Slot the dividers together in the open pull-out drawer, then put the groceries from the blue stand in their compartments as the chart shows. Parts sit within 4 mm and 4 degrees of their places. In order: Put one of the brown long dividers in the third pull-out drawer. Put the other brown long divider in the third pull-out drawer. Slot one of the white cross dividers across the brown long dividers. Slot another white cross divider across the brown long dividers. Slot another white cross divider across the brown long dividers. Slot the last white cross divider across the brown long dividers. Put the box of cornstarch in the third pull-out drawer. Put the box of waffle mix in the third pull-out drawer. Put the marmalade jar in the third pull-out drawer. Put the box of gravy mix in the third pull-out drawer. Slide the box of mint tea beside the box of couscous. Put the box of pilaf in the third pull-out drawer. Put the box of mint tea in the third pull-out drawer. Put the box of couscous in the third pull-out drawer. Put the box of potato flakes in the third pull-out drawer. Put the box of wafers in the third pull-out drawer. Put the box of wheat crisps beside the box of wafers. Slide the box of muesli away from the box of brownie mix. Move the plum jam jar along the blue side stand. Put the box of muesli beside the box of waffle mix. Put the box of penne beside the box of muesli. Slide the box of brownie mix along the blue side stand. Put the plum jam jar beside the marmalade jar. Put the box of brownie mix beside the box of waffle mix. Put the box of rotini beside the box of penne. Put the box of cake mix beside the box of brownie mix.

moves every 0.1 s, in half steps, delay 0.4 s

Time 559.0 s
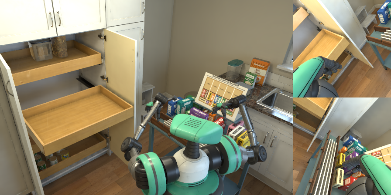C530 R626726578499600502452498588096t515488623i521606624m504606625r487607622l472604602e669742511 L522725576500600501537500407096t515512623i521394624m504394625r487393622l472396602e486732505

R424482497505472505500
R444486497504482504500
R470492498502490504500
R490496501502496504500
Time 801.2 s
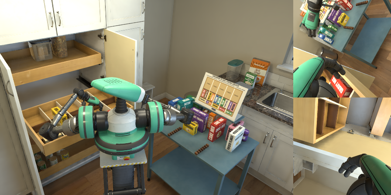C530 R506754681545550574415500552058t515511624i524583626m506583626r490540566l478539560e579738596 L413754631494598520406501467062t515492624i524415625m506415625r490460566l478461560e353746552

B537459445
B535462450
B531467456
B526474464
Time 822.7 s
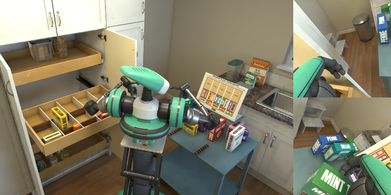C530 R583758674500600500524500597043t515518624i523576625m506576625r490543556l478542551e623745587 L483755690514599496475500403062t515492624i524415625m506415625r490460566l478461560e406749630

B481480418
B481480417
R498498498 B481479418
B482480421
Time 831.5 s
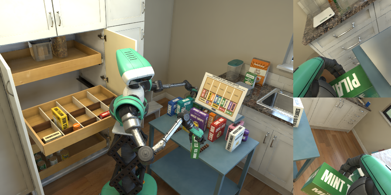C530 R590758552500600500599500487043t515518624i523576625m506576625r490543556l478542551e508745503 L630805771510599490428500431061t515491624i524415625m506415625r490460566l478461560e531747722

Li500505500m500505500
Lt500497500i500505500m500505500
Lt500497500i500505500m500505500
Lt500497500i500505500m500505500
Lt500500499i500501500m500501500
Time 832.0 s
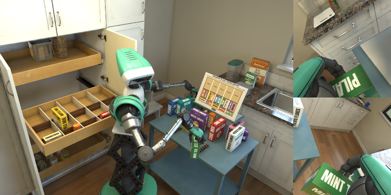C530 R590758552500600500599500487043t515518624i523576625m506576625r490543556l478542551e508745503 L630805770510599490428500431057t515491625i524419625m506419625r490460566l478461560e531747722

Lt501483498i499507499m500507498r500500499l501500499
Lt502466493i498515497m500515495r500500497l501500497
L500500498t504456487i498522495m499521493
Lm499521493r500500497l501500497
Lt504457486i498525494m499524492r500500497l501499497
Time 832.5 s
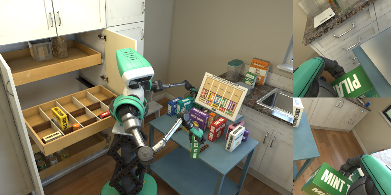C530 R590758552500600500599500487043t515518624i523576625m506576625r490543556l478542551e508745503 L630805771510599490428500431052t515489624i524423626m506423626r490460566l478461560e531747723

hold
Lr500500497l500500498
Lt504456485l500500498
Lr500499497l500500498
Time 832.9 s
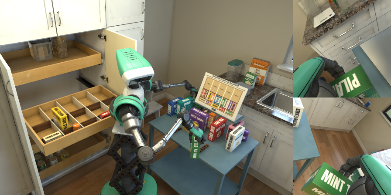C530 R590758552500600500599500487043t515518624i523576625m506576625r490543556l478542551e508745503 L630805770510599490428500431047t515485624i524423625m506423625r490460563l479461557e531747722

hold
hold
L498500502r500499498l500499499
L491498511
L482494520
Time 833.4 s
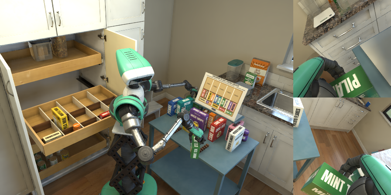C530 R590758552500600500599500487043t515518624i523576625m506576625r490543556l478542551e508745503 L630805770510599490428500431046t515486625i524424625m506424625r490459558l479460553e531747722

L475486527r499498499l500499499
L475474527
L482452516
L493426505
L500406498
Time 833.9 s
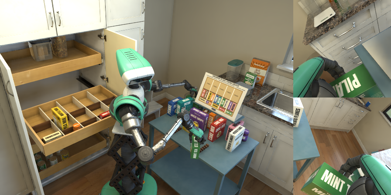C530 R590758552500600500599500486043t515518624i523576625m506576625r490543556l478542551e508745503 L629805772510599490428500431046t515486625i524424625m506424625r490458556l478459551e530747723

L500396498
L498392498
L498392500
L496392498
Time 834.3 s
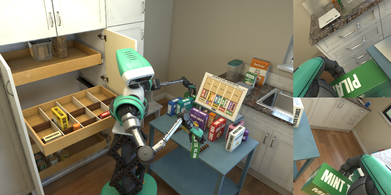C530 R590758552500600500599500487043t515518624i523576625m506576625r490543556l478542551e508745503 L625796776510599490428500431046t514486625i524424625m506424625r490457556l478459551e526745727

L491396493
L471408476
L451426456
L433456438e425516521
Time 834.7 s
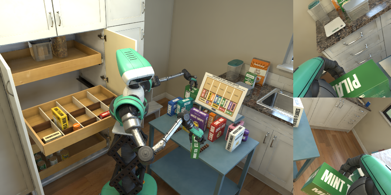C530 R590758552500600500599500487043t515518624i523576625m506576625r490543556l478542551e508745503 L625775776510599490428501431046t514486625i524424625m506424625r490457556l478459551e525739731

L422480428500502500500e427544506
L414494427
L412494427
L414496426498504502500
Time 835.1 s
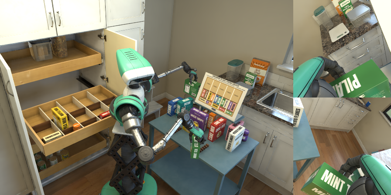C530 R590758552500600500599500487043t515518624i523576625m506576625r490543556l478542551e508745503 L620757772510599490428501431046t514486625i524424625m506424625r490457556l478459551e519734735

L419496420498508502500
L432494411498516504500
L449494403498526504500
L473494406500534502500e481516490
